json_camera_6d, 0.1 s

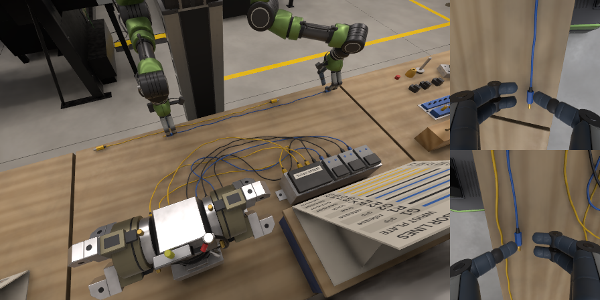R -217 -78 835, 10 72 69, 37 62 -69, 22, tips 0 -20 129, 12 19 130, -12 19 131. L 460 -286 963, 6 71 70, -27 -66 70, 22, tips 0 20 129, 12 -19 131, -12 -19 131. Base. Camera 691, -1 -55 -84
{"right": {"position": [-0.217, -0.078, 0.835], "rotation": [0.923, -0.324, 0.208, 0.373, 0.617, -0.694], "gripper": 0.022, "thumb": [0.000, -0.020, 0.129], "index": [0.012, 0.019, 0.130], "middle": [-0.012, 0.019, 0.131]}, "left": {"position": [0.460, -0.286, 0.963], "rotation": [-0.960, 0.236, -0.153, -0.274, -0.660, 0.699], "gripper": 0.022, "thumb": [0.000, 0.020, 0.129], "index": [0.012, -0.019, 0.131], "middle": [-0.012, -0.019, 0.131]}, "base": [0.000, 0.000, 0.000]}

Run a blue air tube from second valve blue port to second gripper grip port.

{"right": {"position": [-0.219, -0.083, 0.847], "rotation": [0.942, -0.283, 0.181, 0.327, 0.645, -0.691], "gripper": 0.022, "thumb": [0.000, -0.019, 0.129], "index": [0.012, 0.019, 0.130], "middle": [-0.012, 0.019, 0.131]}, "left": {"position": [0.468, -0.292, 0.977], "rotation": [-0.944, 0.282, -0.174, -0.321, -0.648, 0.691], "gripper": 0.022, "thumb": [0.000, 0.020, 0.130], "index": [0.012, -0.019, 0.131], "middle": [-0.012, -0.020, 0.131]}, "base": [0.000, 0.000, 0.000]}
